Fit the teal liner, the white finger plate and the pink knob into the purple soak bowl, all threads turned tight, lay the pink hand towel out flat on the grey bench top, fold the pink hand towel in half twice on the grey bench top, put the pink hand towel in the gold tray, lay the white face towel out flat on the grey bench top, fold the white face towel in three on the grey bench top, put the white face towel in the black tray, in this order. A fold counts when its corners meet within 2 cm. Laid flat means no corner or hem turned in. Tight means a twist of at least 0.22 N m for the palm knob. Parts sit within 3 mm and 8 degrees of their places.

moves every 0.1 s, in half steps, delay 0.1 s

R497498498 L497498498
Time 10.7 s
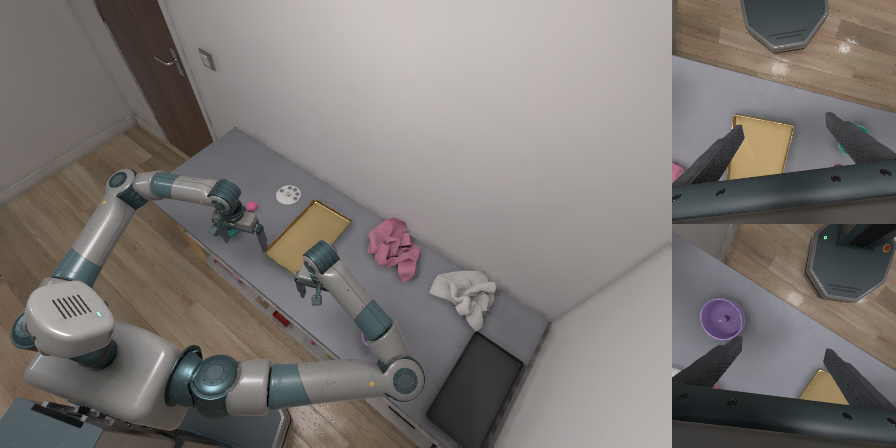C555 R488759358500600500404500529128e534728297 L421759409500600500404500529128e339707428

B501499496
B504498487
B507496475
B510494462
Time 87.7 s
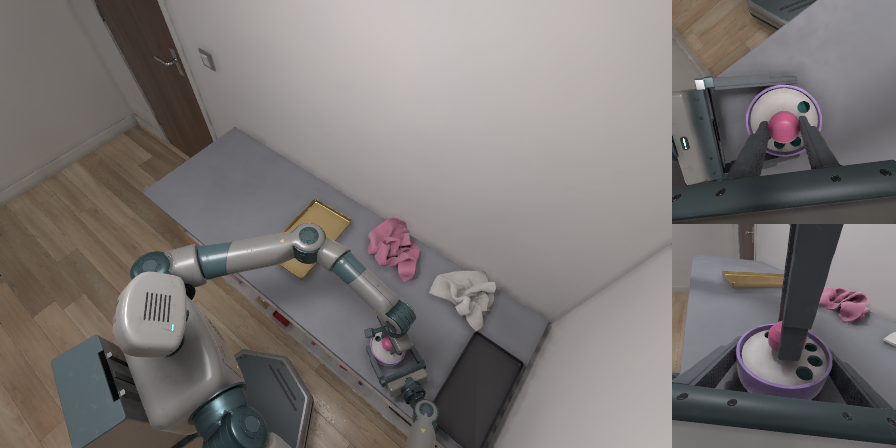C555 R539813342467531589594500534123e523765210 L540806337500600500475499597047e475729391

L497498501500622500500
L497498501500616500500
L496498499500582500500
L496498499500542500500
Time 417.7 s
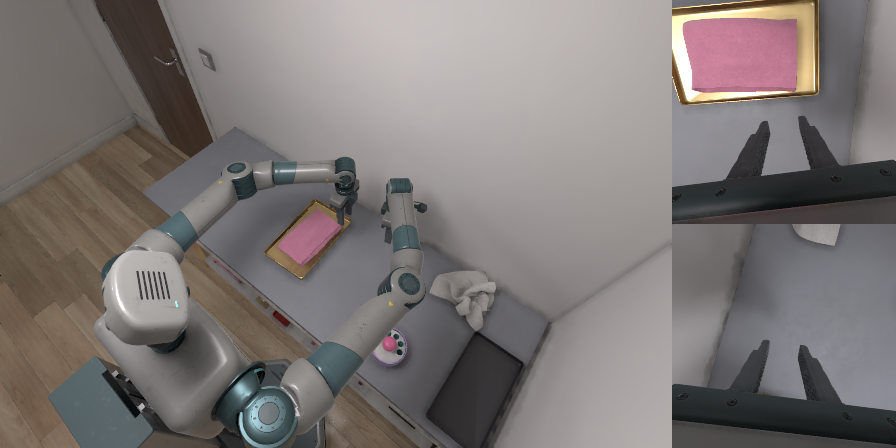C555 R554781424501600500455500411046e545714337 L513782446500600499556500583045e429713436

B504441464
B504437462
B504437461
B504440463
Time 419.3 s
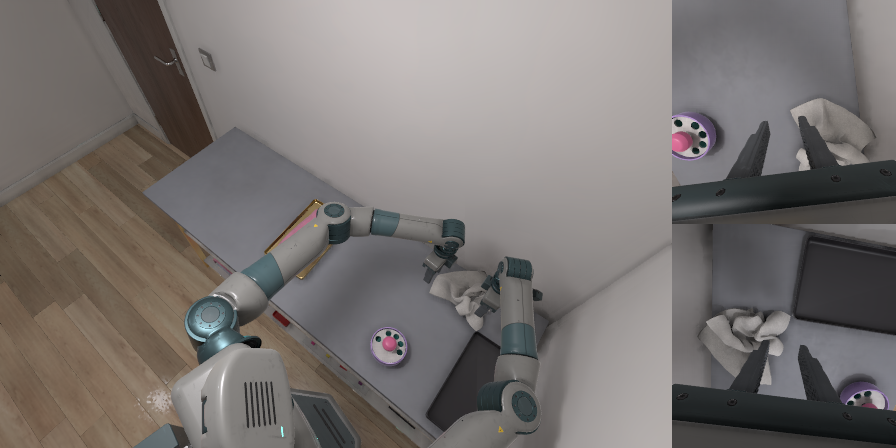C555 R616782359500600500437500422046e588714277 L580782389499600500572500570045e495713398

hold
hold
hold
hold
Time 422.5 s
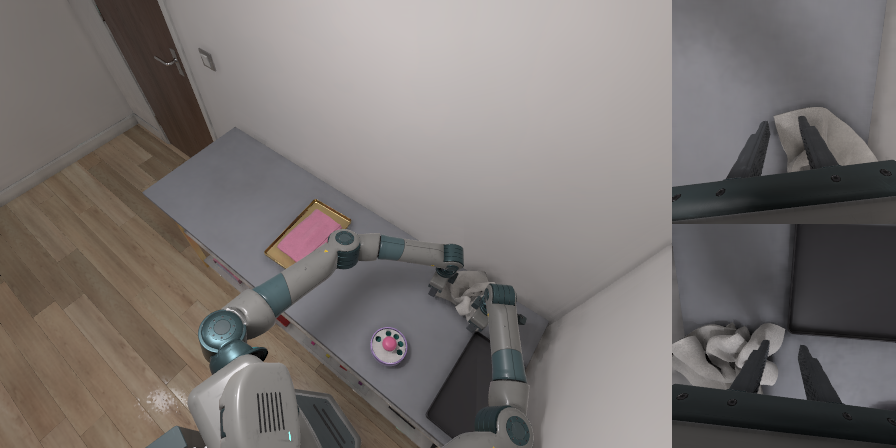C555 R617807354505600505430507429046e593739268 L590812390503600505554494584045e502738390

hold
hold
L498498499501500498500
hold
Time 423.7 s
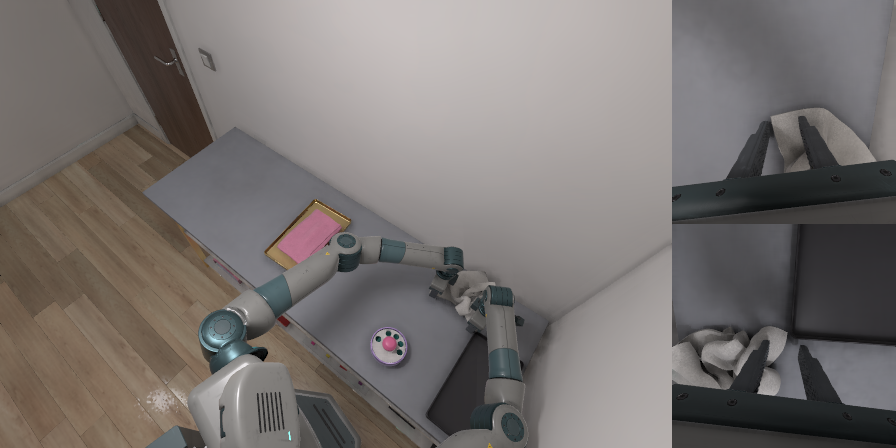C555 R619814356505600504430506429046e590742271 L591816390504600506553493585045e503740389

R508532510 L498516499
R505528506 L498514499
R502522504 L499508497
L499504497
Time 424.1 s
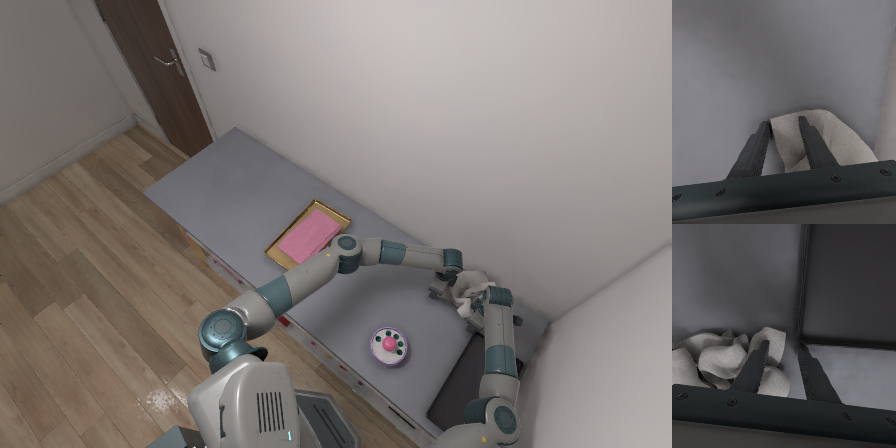C555 R620818357505600505430507429046e588744274 L591819390504600506553493585045e503742388

hold
hold
R502506501499500502494 L500504500500500500494
R502504504499500502488 L501502503499500502487
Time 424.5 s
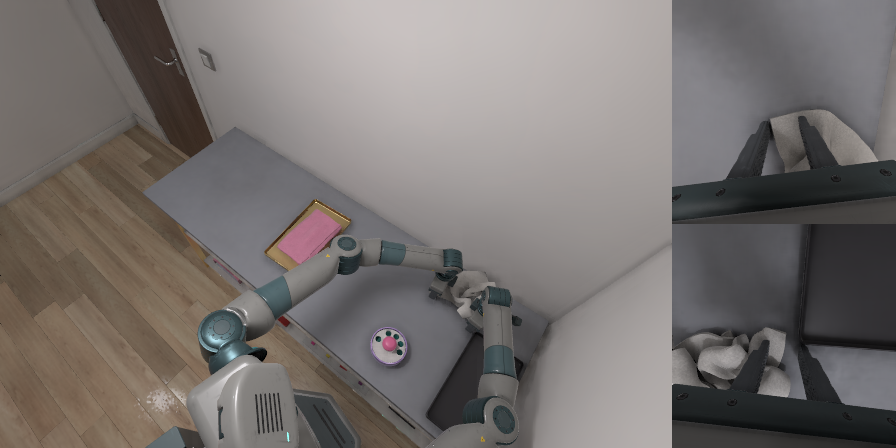C555 R620819358506600505430508429040e588744274 L591819390504600506553493585040e503742388

R502504504 L503502507
R502504504499500502493 L503500507497500501493
R504504505 L503502507
R504504505499500502494 L502502508498500499494
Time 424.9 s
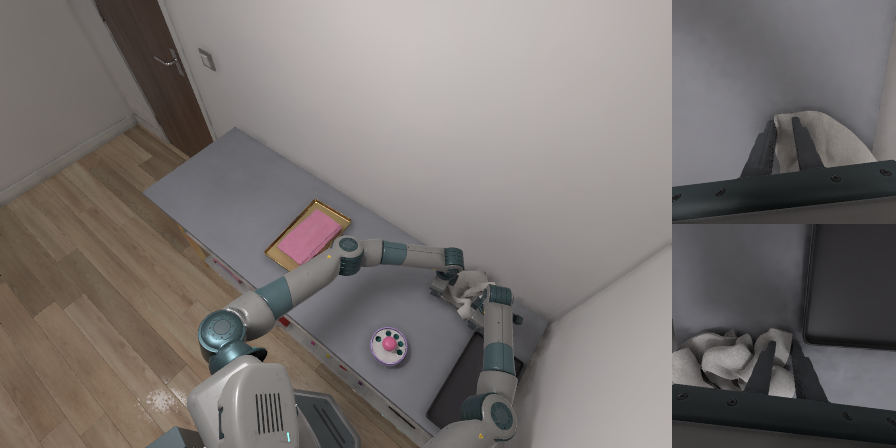C555 R621818359505600505430507429026e587743276 L592819391503600505553494585026e504741387

R504504505 L503502509500500500500
R504502505499500502493 L503502509499500502493
R505502506 L504502508
R505502506499500502495 L503502507500500500495
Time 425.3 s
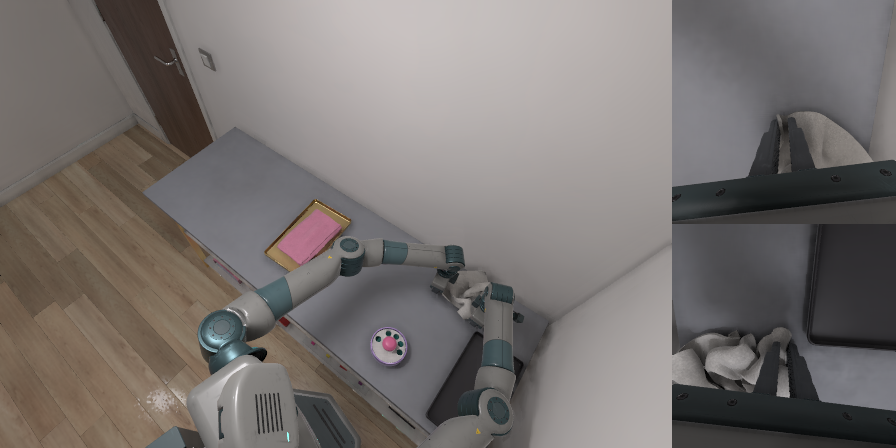C555 R622818360504600504430506429013e585742279 L592819393503600504553495585014e506741386

R504502505 L503502507
R502502504 L502502508500500500497
hold
R502502501 L499502504500500500503
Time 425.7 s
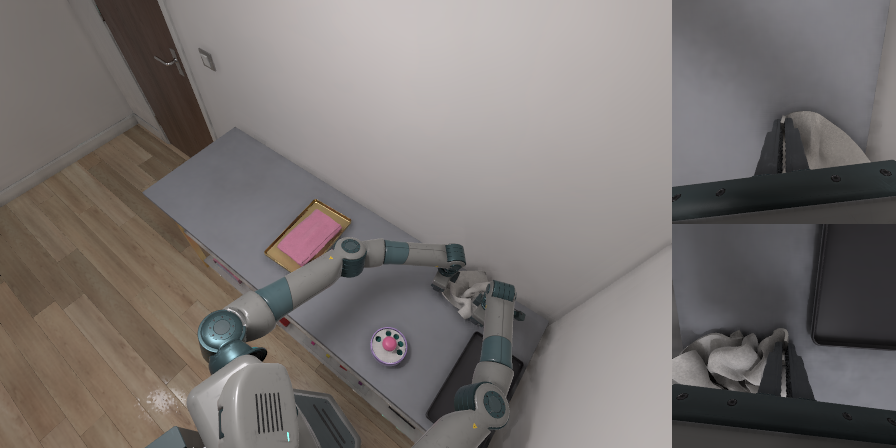C555 R623818361504600504430505429007e584742282 L593818394503600504553495585005e507740385

hold
R498502499500502500495 L497502501500498500495
R498502499 L497502501
R498502499 L497502501
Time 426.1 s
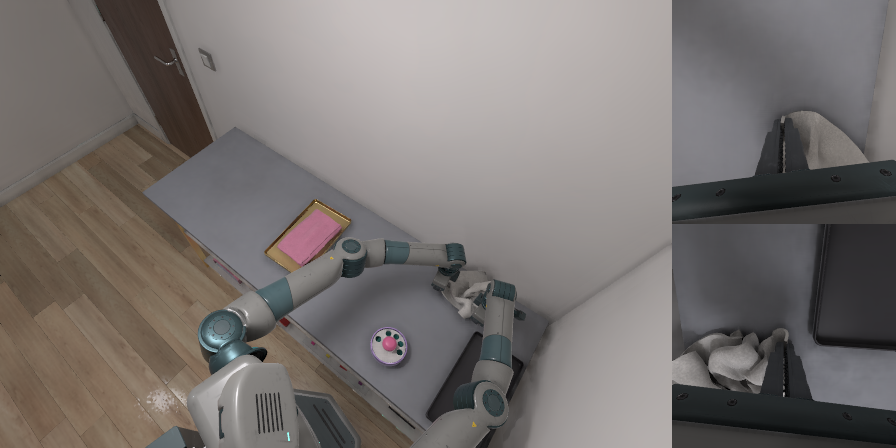C555 R623818361504600504429505429003e583741282 L593818394503600504553495585004e507740385

hold
hold
hold
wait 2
R499482497500498500500 L496482502500502500500
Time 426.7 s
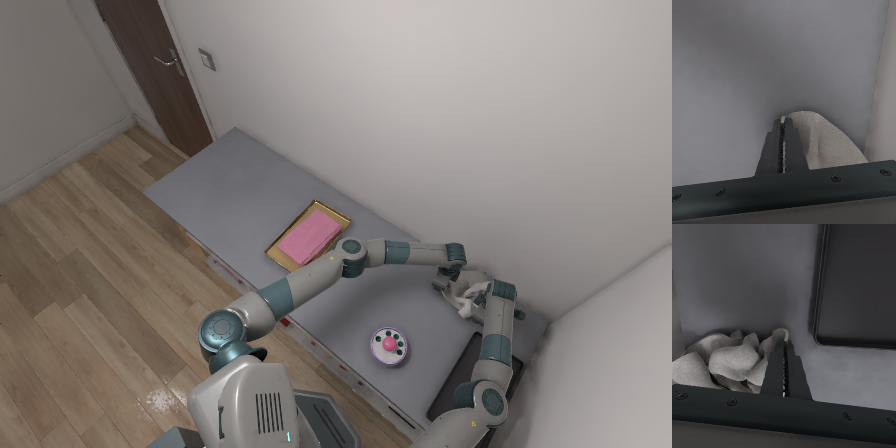C555 R623818361504600504429505430003e583741283 L593818394503600504553495585004e507740385

R499460497 L496460502
R499430494500498500500 L495428504500504500500
R496408492500496500500 L492404502500506500500
R494394491 L489394502500506500500
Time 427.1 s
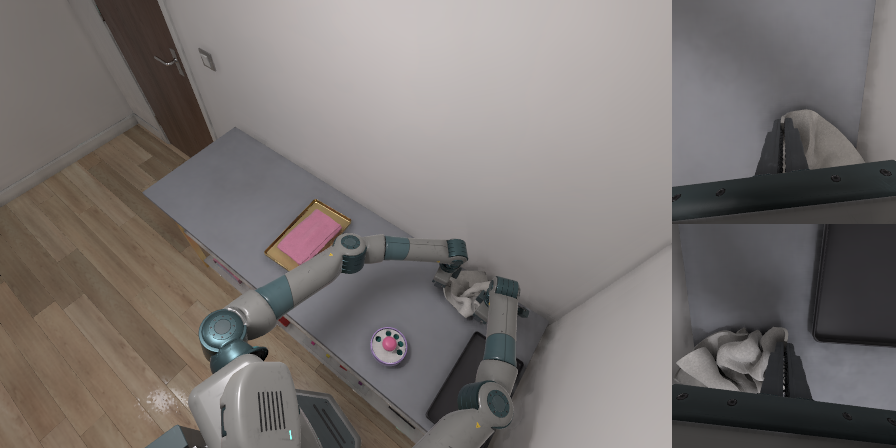C555 R624809361504600504430505428003e586737280 L593809395503600505555495584004e505735388

R496392492500496500500 L489394502500506500500
R498392496 L489396502500506500500
R501394496499496502500 L489394502499506502500
R499392494 L489394502499506502500
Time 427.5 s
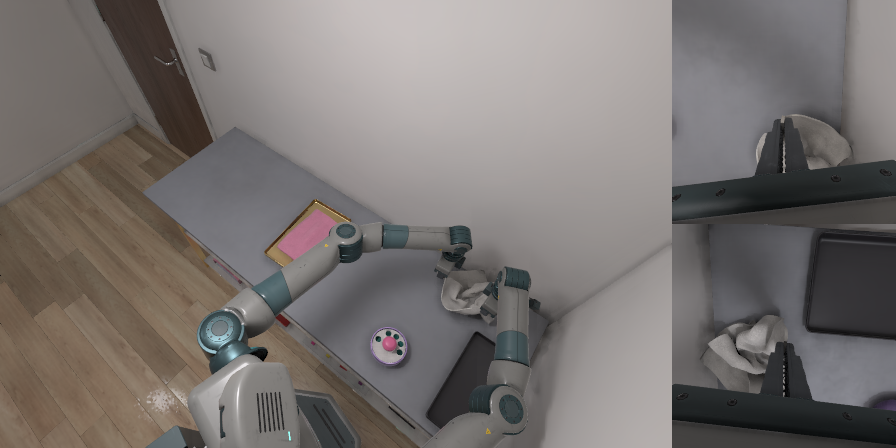C555 R624791361504600504432505427003e589727278 L592791396504600505558494581004e503726392

R496392492500496500500 L488394504499506502500
R496392492500496500500 L488394499500506500500
R497392493500496500500 L490394498500506500500
R497392493500496500500 L492392497500506500500
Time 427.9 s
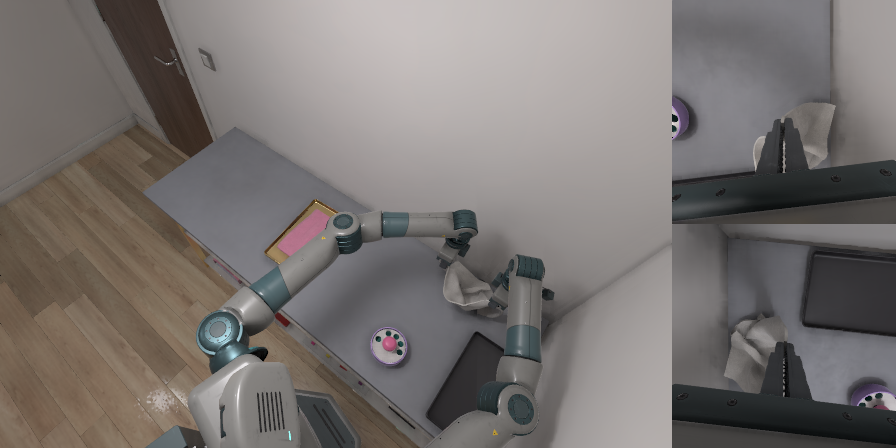C555 R624772360503600504433505426003e590717278 L590772396504600504560495579004e503716393

R498396492500496500500 L492394502500506500500
R500406490500496500500 L492402502500506500500
R500416490500496500500 L492414502
R500432493 L492432502502504501500
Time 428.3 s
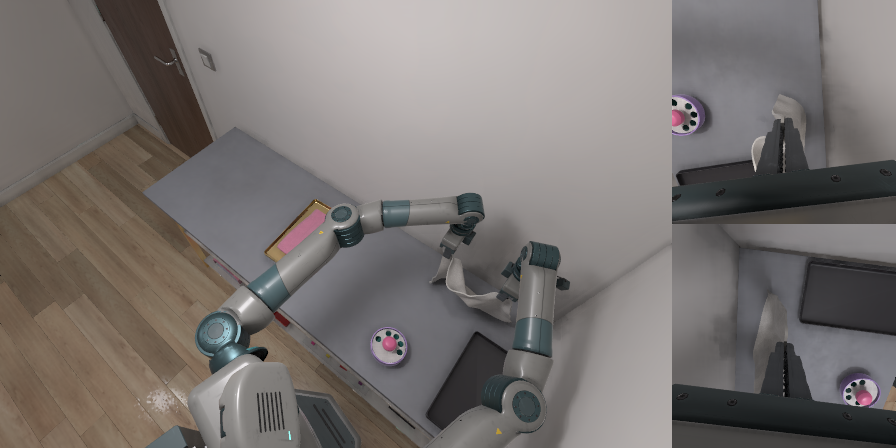C555 R624755359503600504435505424003e589707279 L589755397504600504563495577004e503706392

R499448494 L494448501
R499470497 L496468499
L497484501500502500500
R497496498
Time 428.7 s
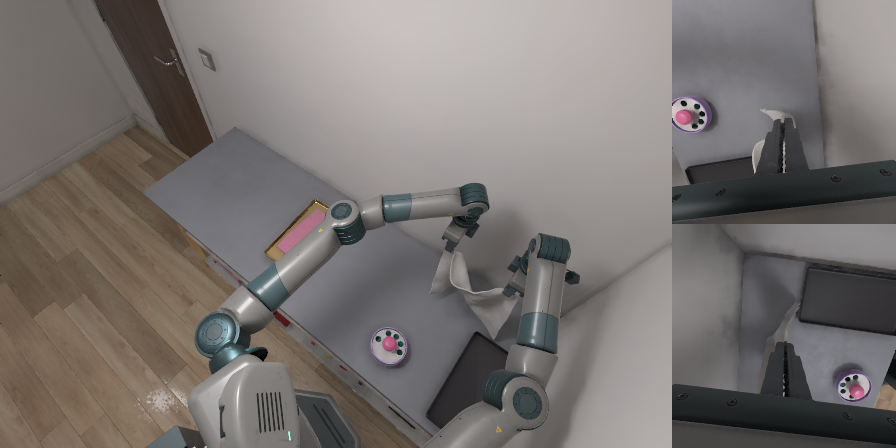C555 R624748358503600504436505424003e587702280 L589748397503600504564495577004e503702391

hold
hold
hold
hold
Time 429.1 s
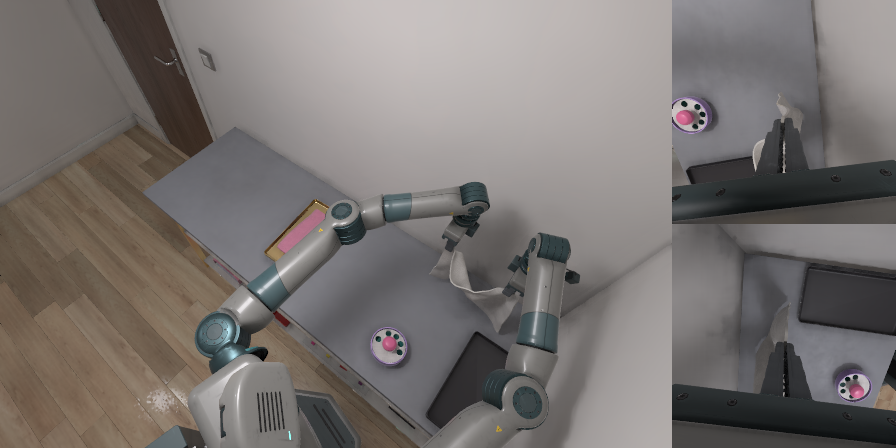C555 R624748358504600504436505424003e587702280 L589748397503600504564495576004e503702391

L495498497
hold
L495498497
hold
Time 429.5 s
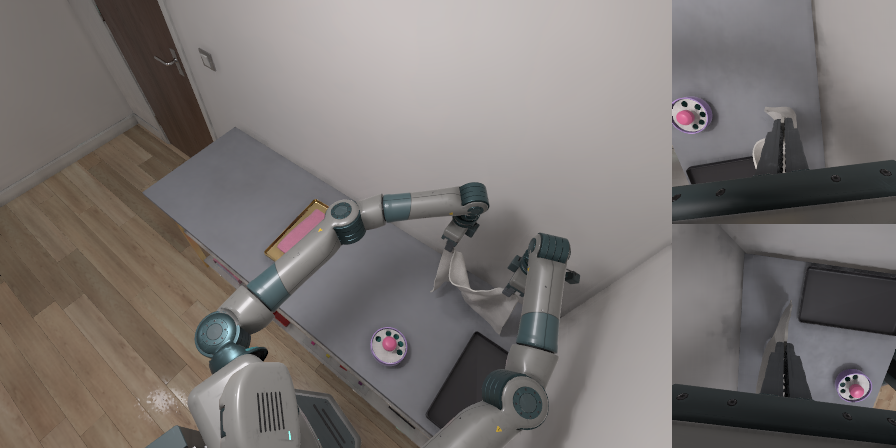C555 R624748358503600504436505424003e588702280 L588748397503600504564495576004e503702392

hold
hold
hold
hold
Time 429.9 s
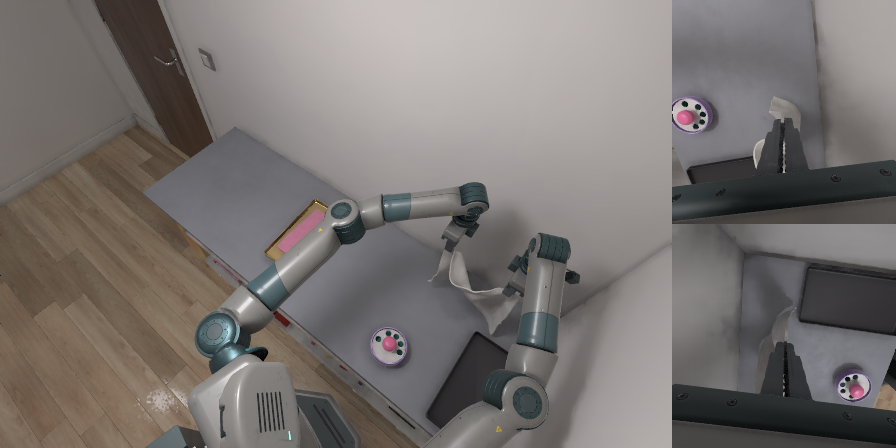C555 R624748358503600504436505424003e587703280 L588748397503600504564495576004e503702392

hold
R496498495
hold
hold
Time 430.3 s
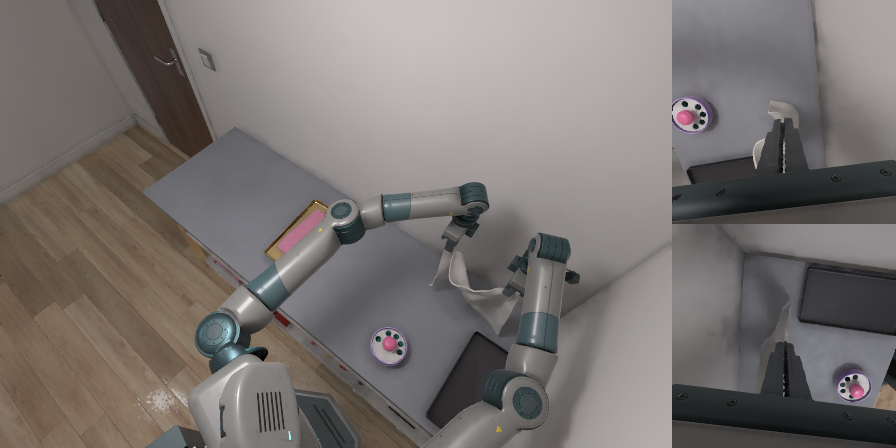C555 R624748358504600504436505424003e588703280 L588748397503600504564495576004e503702392

hold
hold
hold
hold
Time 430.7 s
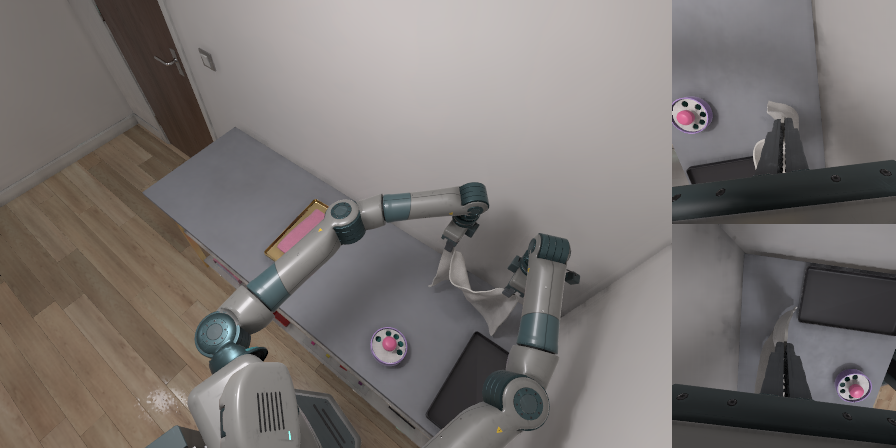C555 R624748358503600504436505424003e588703280 L588748397503600504564495576004e503702392

R497498498
hold
hold
hold
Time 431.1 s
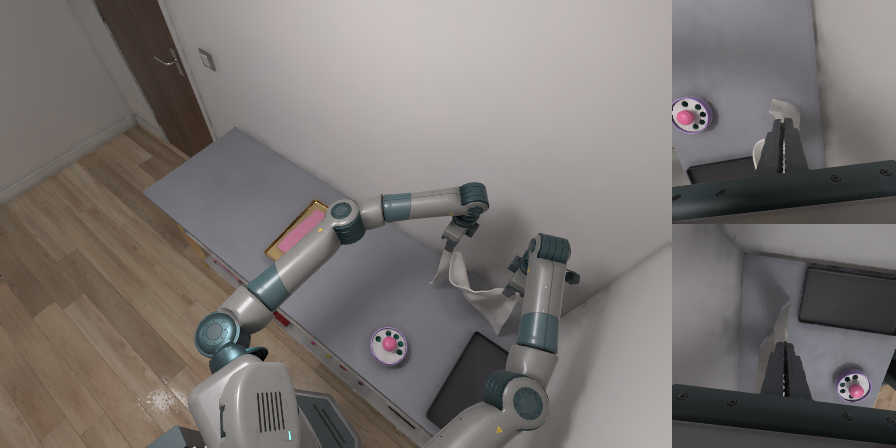C555 R624749358503600504436505424003e588703280 L588748397503600504564495576004e503702392

hold
hold
hold
hold
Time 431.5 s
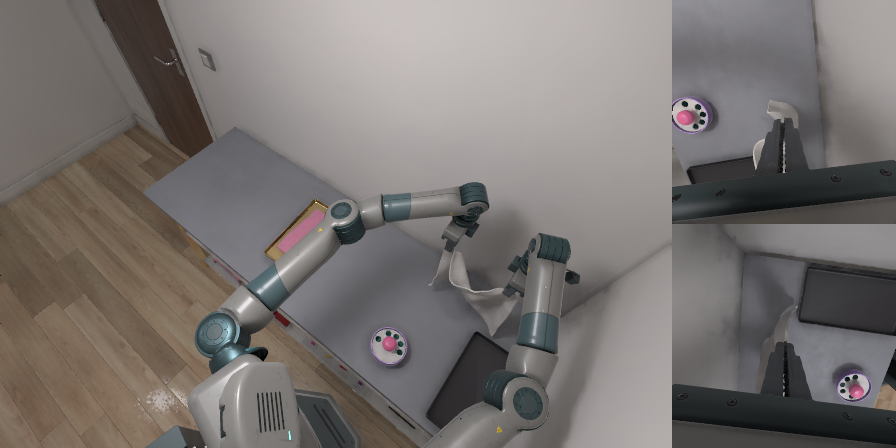C555 R624748358503600504436505424003e588703280 L588748397503600504564495576004e503702392

hold
hold
hold
hold
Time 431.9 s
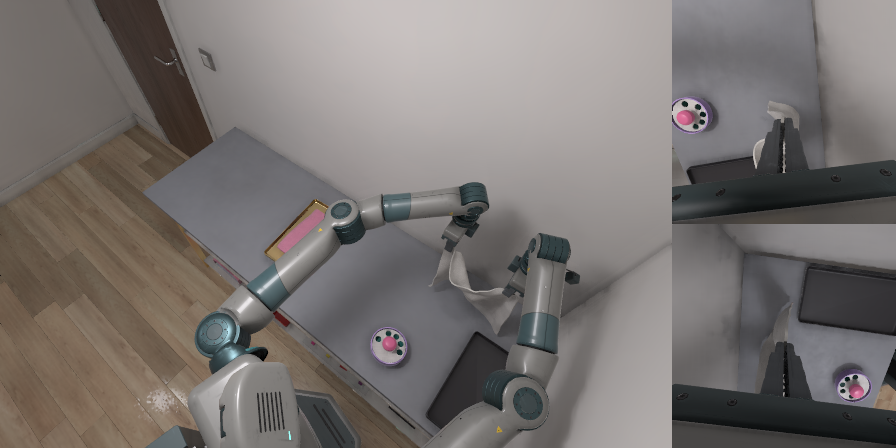C555 R624748358503600504436505424003e588703280 L588748397503600504564495576004e503702392

hold
hold
hold
hold
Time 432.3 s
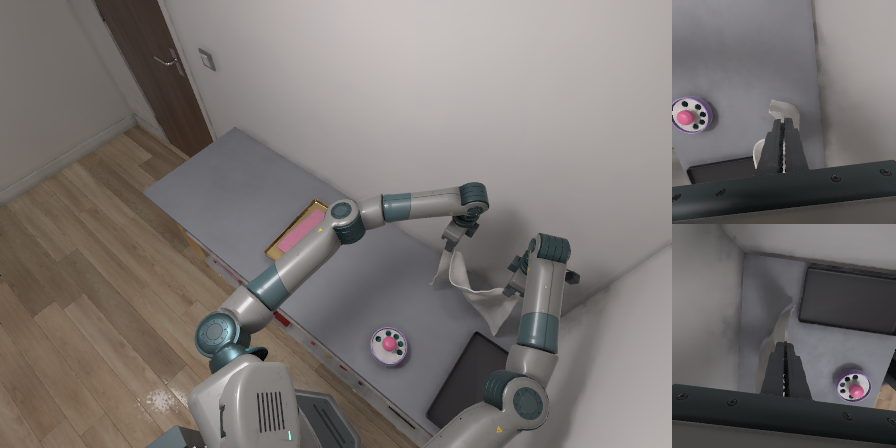C555 R624748358503600504436505424003e588703280 L588748397503600504564495576004e503702392

hold
hold
hold
hold
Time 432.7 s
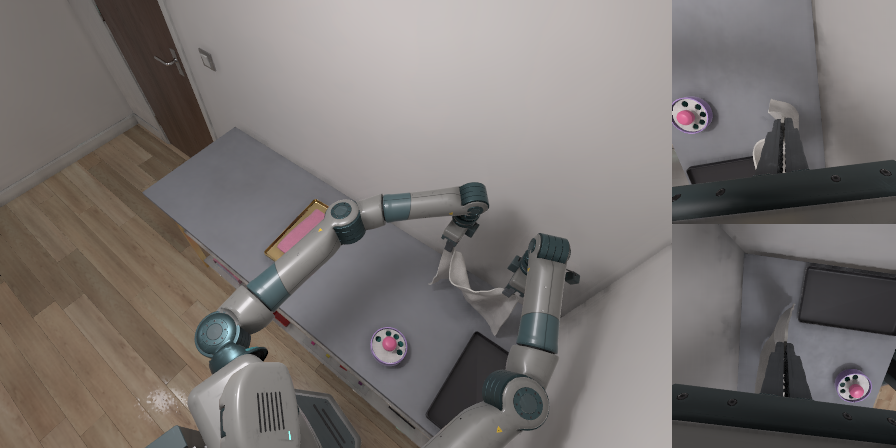C555 R624748358503600504436505424003e588703280 L588748397503600504564495576004e503702392

hold
hold
hold
hold
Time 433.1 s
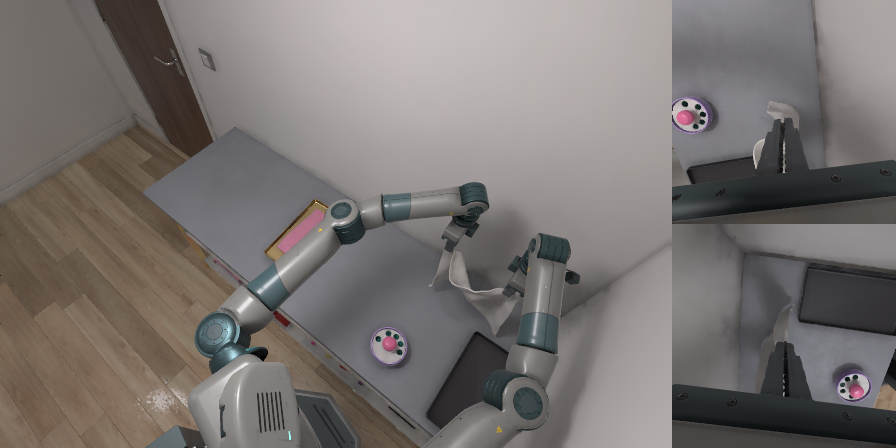C555 R624748358503600504436505424003e588703280 L588748397503600504564495576004e503702392

hold
hold
hold
hold
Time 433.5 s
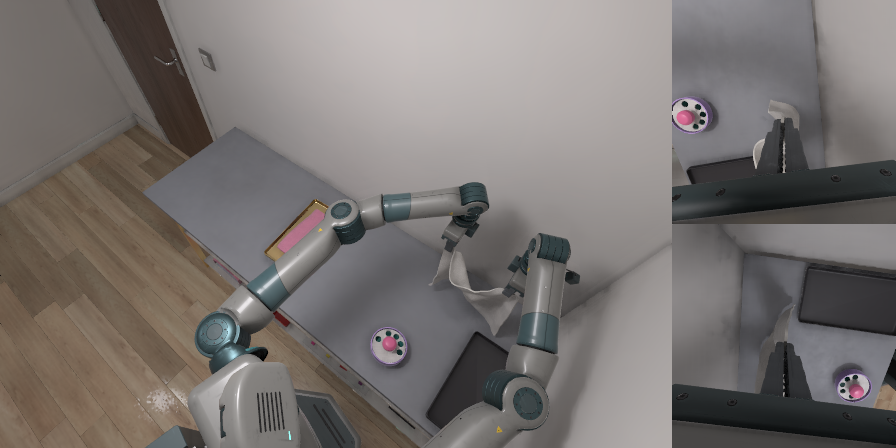C555 R624748358503600504436505424003e588703280 L588748397503600504564495576004e503702392

hold
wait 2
B500502500
B498511502
L496498499 B495525505
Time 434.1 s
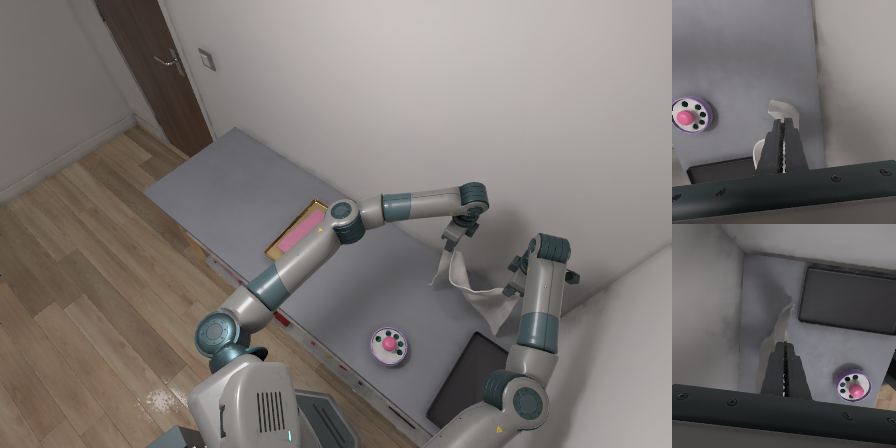C555 R624749359503600504436505424003e587703281 L588748398503600505564495577004e502702393

B491539508
B489550510
B488556511
B488555511
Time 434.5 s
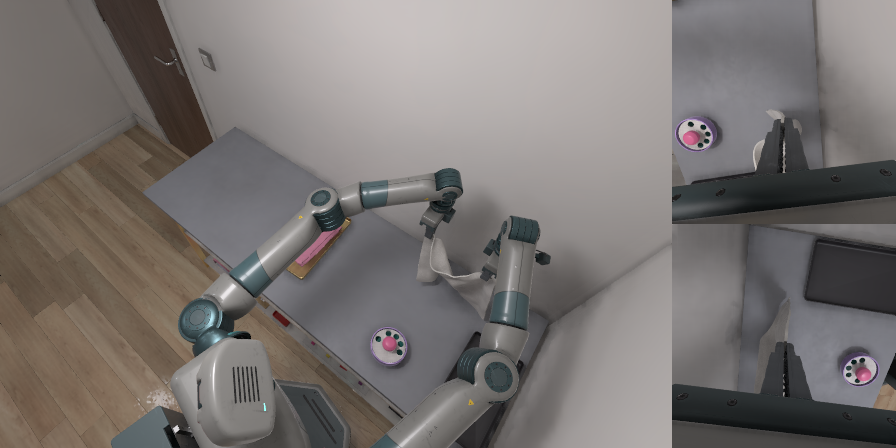C555 R604748378504600504438505422003e571702298 L567748416503600504562495578004e482702408

B489548510
B492537508
B496523505
hold
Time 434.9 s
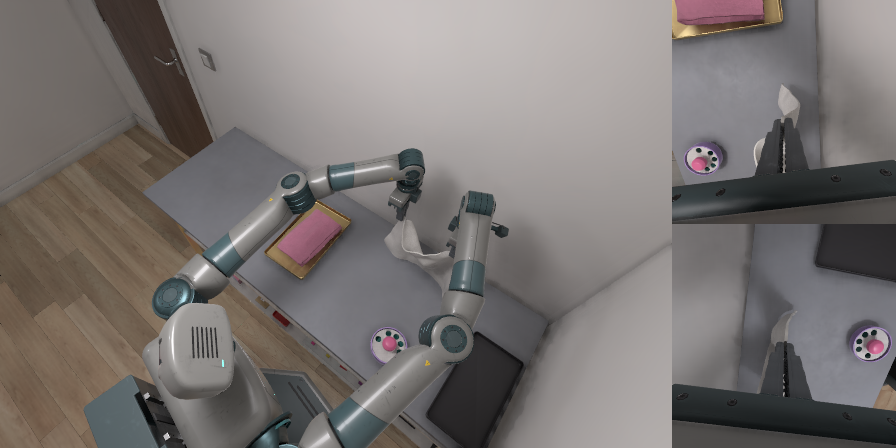C555 R589748392504600504440505420003e557703311 L551748429503600504560495580004e467702419

hold
hold
hold
hold
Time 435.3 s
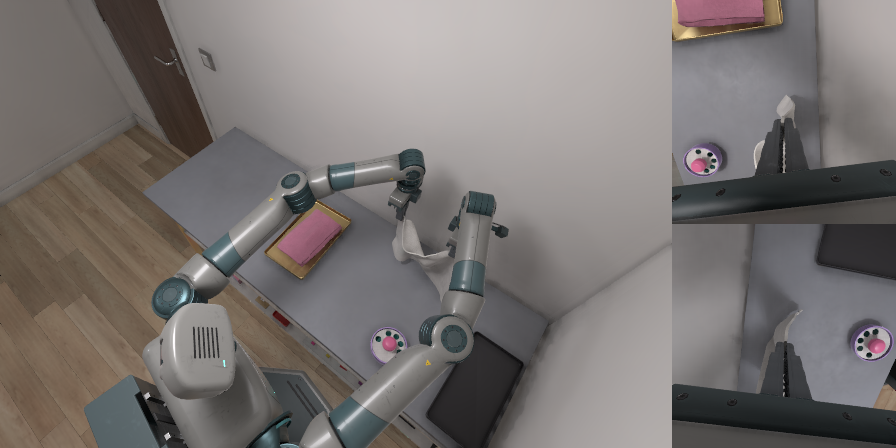C555 R590749391503600504439505421003e557703312 L552748428503600505560495580004e467702419

hold
hold
hold
hold
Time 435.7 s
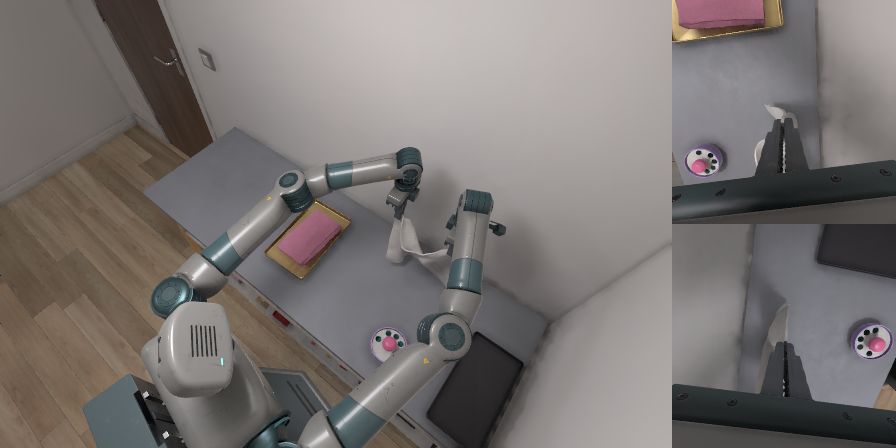C555 R589748392503600504440505420003e557703312 L551748429503600504560495580004e467702419

hold
hold
hold
hold
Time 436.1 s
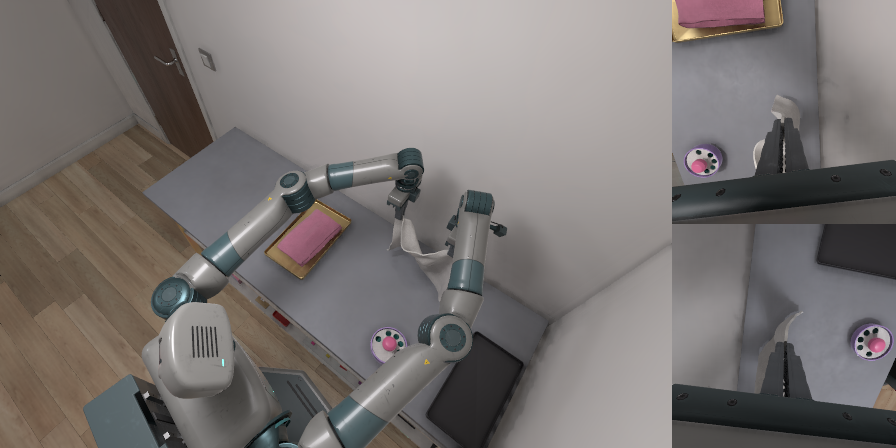C555 R589748392503600504440505420003e557703312 L552748429503600505560495580004e467702419

hold
hold
hold
R497498498 L496498499
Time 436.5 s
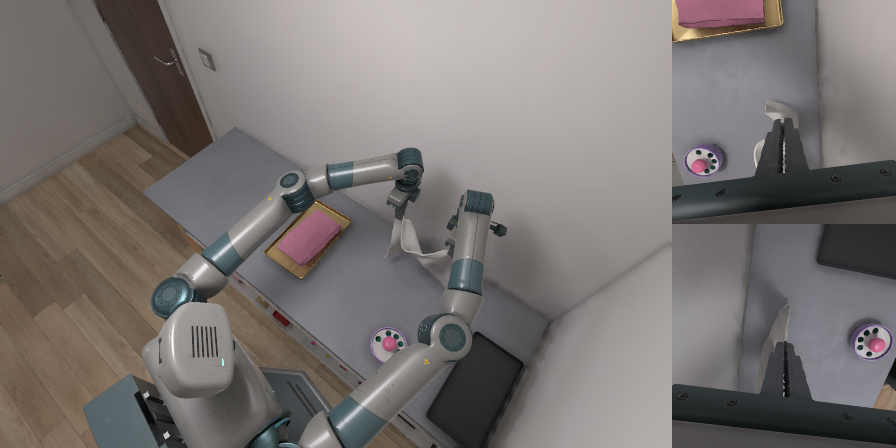C555 R590749392503600504440505420003e557703312 L552748429503600504560495580004e467702419

R497498508502500497500 L491498513502500497500
R498500520505500496500 L485498529505502496500
R500500539510502492500 L476500552509502494500
R499502550511502491500 L472500566511502491500
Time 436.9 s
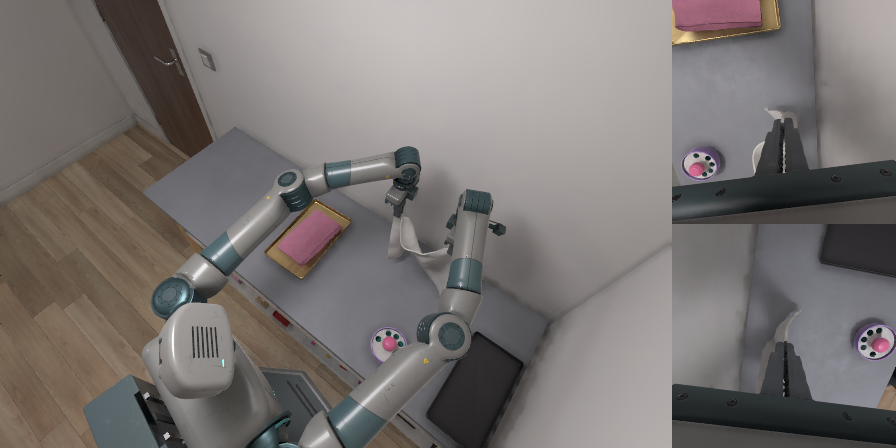C555 R590749395505600506440508421003e556702314 L550748433505600507561492579004e464702422

R503500556514502487500 L465502575512502489500
R502500557514502487500 L465502575514504487500
R503498556515502489500 L466502574515504489500
R503500556515504489500 L468500575515502489500
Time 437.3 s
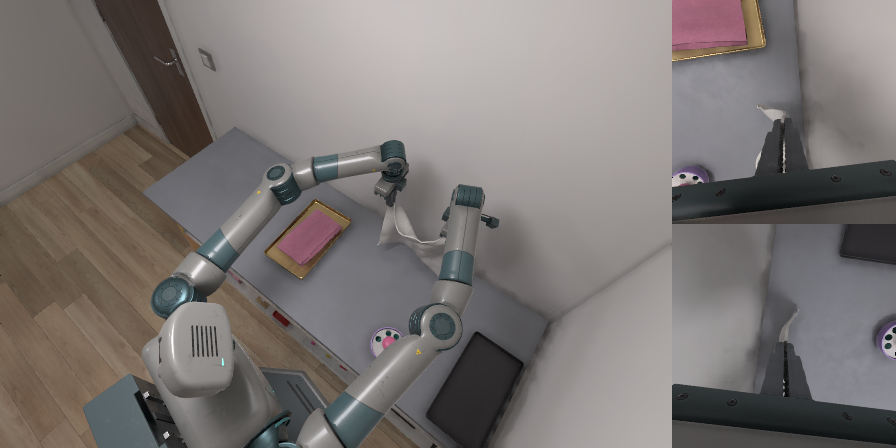C555 R590749406512598514439518423003e552702319 L544749447512598515561481577004e454704430

R504500554515502489500 L468498575514502490500
R504502554515502489500 L469498573514502490500
R503500548512502489500 L470498567512504489500
R501500544512502489500 L472498558511502491500
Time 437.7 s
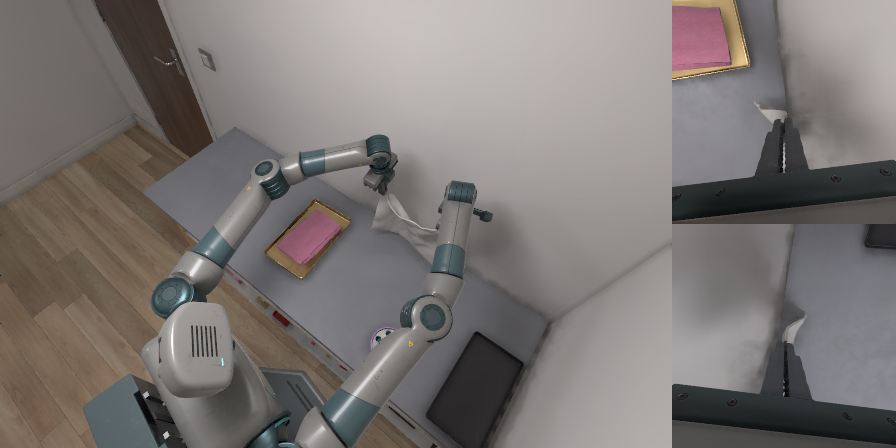C555 R591750416518596521439528425003e547702324 L539749460518596522561472574004e445705435

R500498534510502492500 L477498547510502492500
R500498524509502494500 L483498535509502494500
R500498510 L492498519
hold
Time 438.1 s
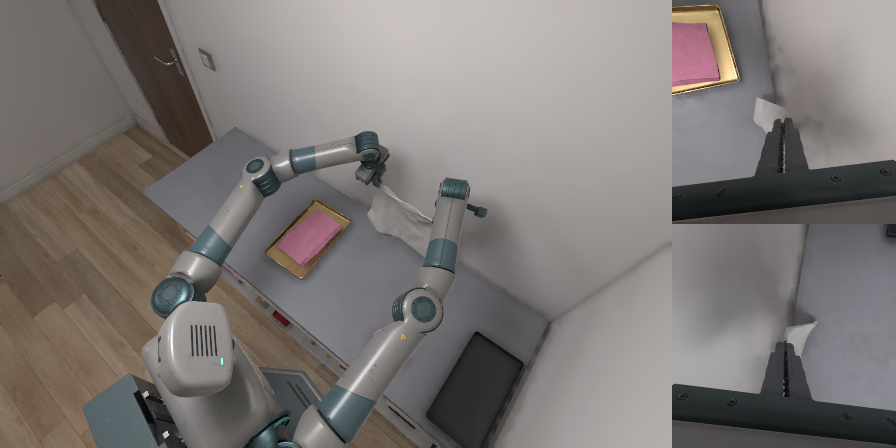C555 R592750422522594526440534428003e544702327 L536750468522594527560466572004e439706438

R498498496501500498500
hold
hold
R497498493
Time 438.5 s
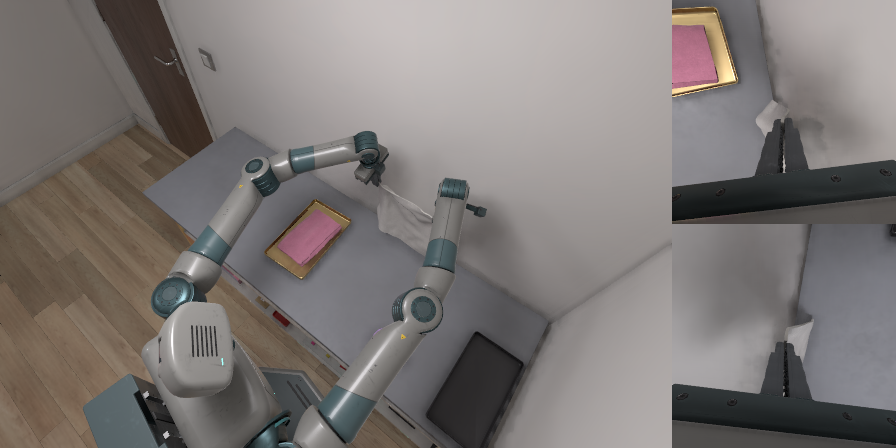C555 R592750422522594526440534428003e544702327 L536750468522594527560466572004e439706438

hold
L501496496
hold
hold
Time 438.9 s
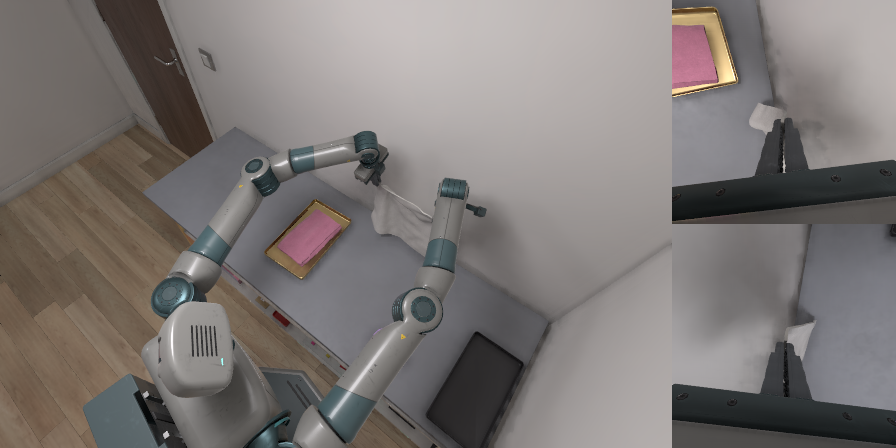C555 R592750422522594526440534428003e544702327 L536750468522594527560466572004e439706438

L501496496
hold
hold
hold
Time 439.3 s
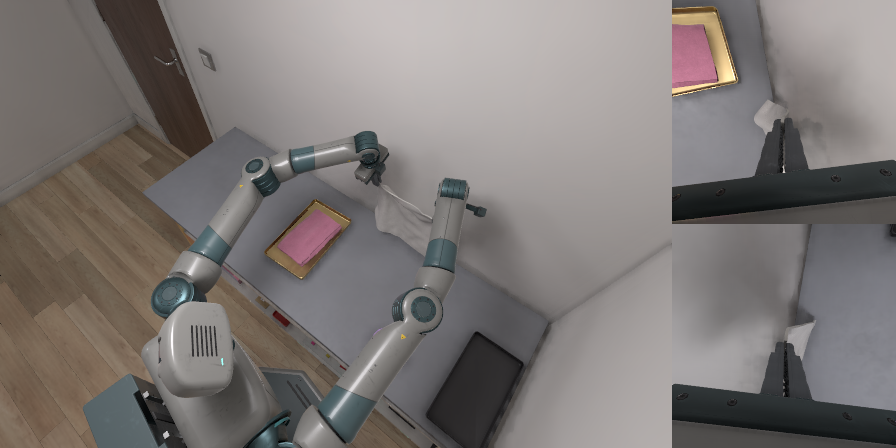C555 R592750422522594526440534428003e544702327 L536749468522594527560466572004e439706438

hold
hold
hold
hold
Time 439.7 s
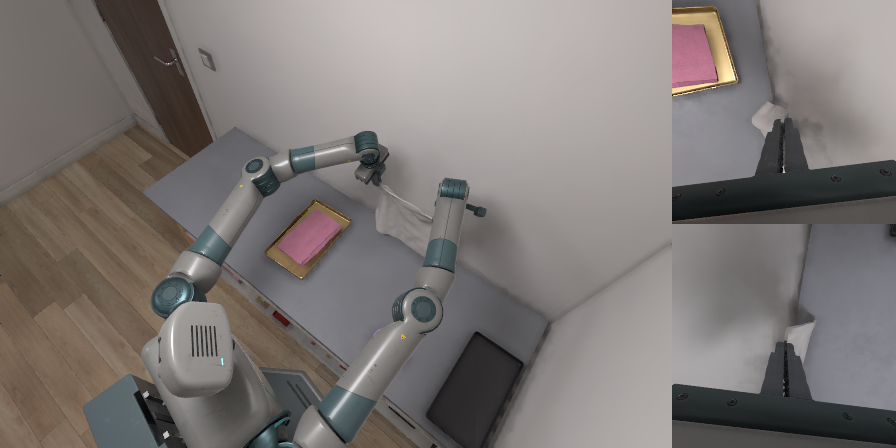C555 R592750422522594526440534428003e544702327 L536749468522594527560466572004e439706438

hold
hold
hold
hold
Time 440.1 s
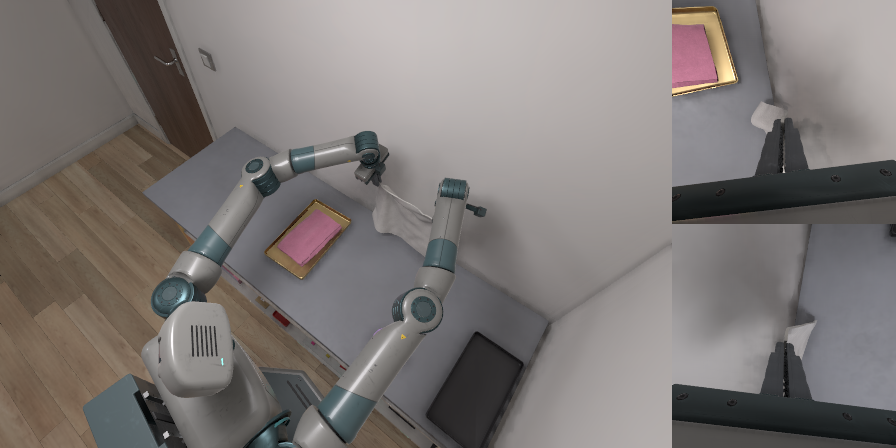C555 R592750422522594526440534428003e544702327 L536749468522594527560466572004e439706438

hold
hold
hold
hold
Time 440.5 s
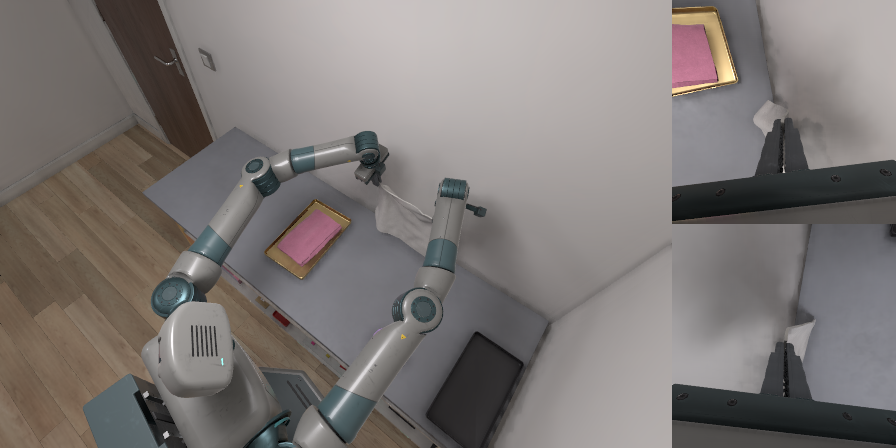C555 R592750422522594526440534428003e544702327 L536749468522594527560466572004e439706438

hold
hold
hold
hold
